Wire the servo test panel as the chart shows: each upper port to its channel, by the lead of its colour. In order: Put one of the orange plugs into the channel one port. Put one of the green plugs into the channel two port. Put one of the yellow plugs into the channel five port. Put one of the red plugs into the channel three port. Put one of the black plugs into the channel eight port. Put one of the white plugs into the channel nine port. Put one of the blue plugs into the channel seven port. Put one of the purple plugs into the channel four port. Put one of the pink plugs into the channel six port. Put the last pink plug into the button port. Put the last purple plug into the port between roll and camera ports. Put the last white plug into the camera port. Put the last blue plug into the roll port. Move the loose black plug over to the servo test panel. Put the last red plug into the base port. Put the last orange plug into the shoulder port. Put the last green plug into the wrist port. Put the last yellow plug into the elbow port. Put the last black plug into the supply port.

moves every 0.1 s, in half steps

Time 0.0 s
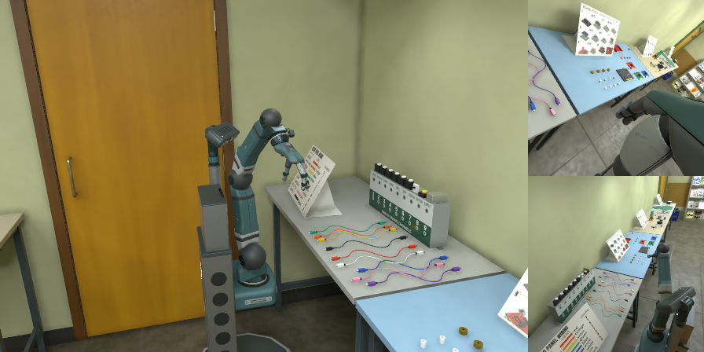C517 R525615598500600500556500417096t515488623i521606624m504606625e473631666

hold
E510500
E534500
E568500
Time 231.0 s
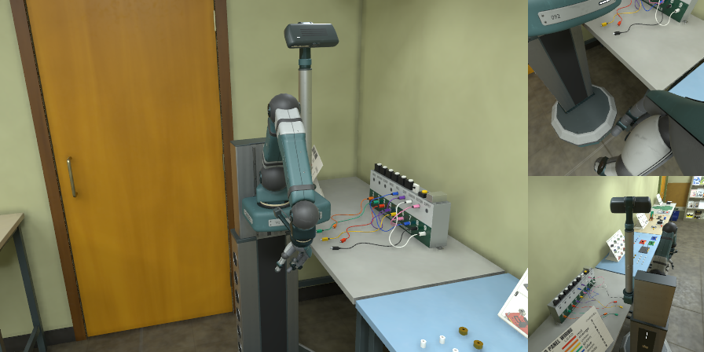C517 R512661530442581507567543560022t516521624i515572625m507544574e516548572

R503500499 B499500476
B500500483
R504500502 B500500489
R502500501
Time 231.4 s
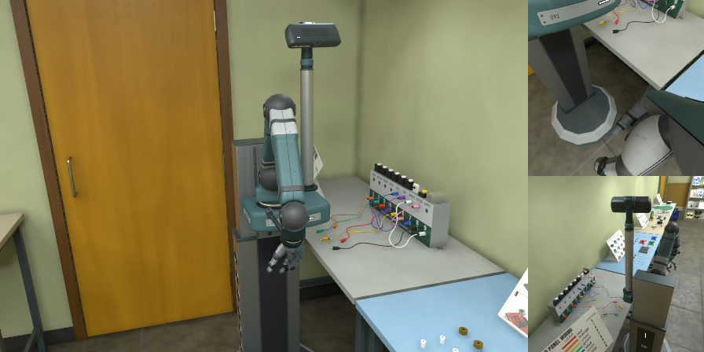C517 R507661530442581510570543557022t516521624i515572625m507544574e512548571

B494500499
B484500501
B472500500
B462500500
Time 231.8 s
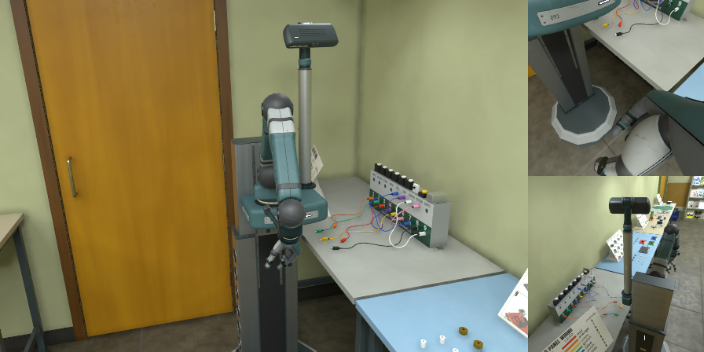C517 R505661538442581510570543557022t516521624i515572625m507544574e511548578

B453500500
B446500500
B440500499
B437500499
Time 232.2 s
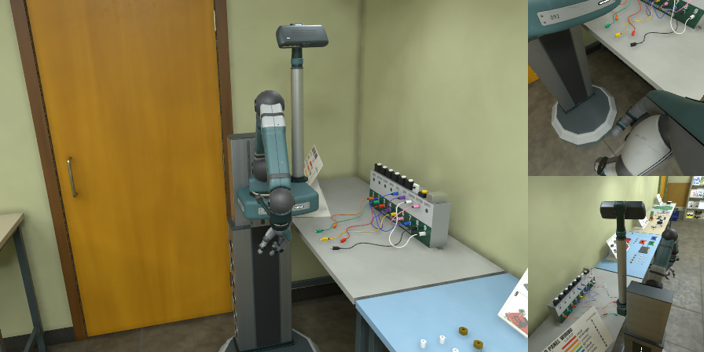C517 R499661562442581509570543557022t516521624i515572625m507544574e505548600

B435500499
B435500500
B437500500
B441500500
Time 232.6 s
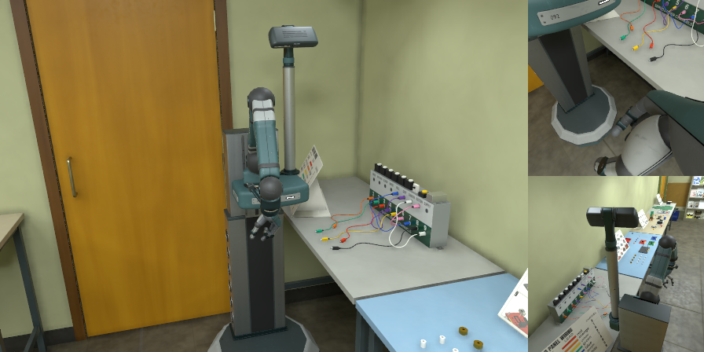C517 R492661589442581509570543557022t516521624i515572625m507544574e498548627

B449500500
B457500500
B466500500
B477500500
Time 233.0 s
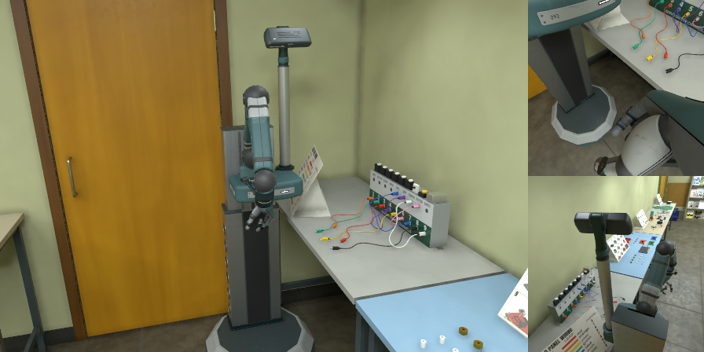C517 R487660606442581509570543557022t516521624i515572625m507544574e493548646

B488500500
B497500503
B501500510
B501500521
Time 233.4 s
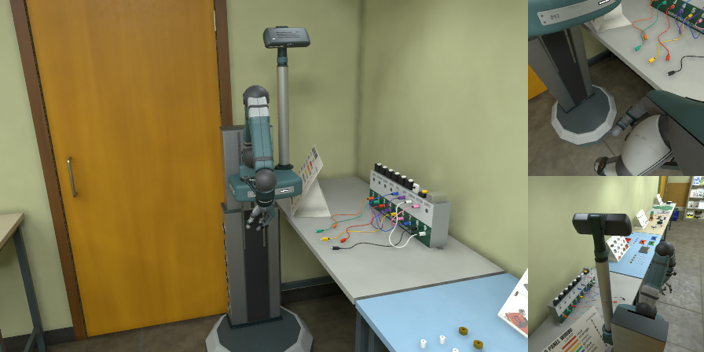C517 R489661607442581509569543558022t516521624i515572625m507544574e493548649

R502498501 B500500531
B500500540
B500500548
B500500556
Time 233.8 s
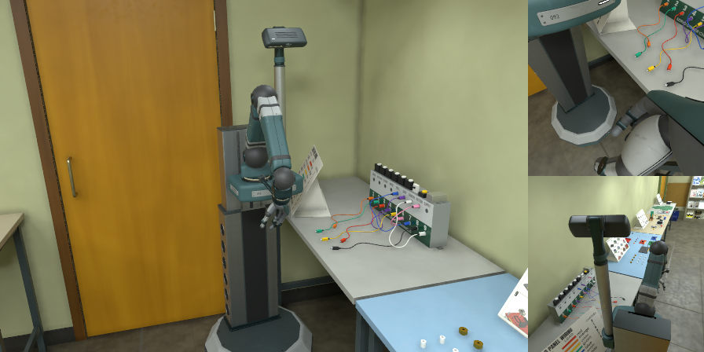C517 R503661609441581501561543567022t516521624i515572625m507544574e500548651

R502500501 B500500563
B500500569
B500500573
B500500576
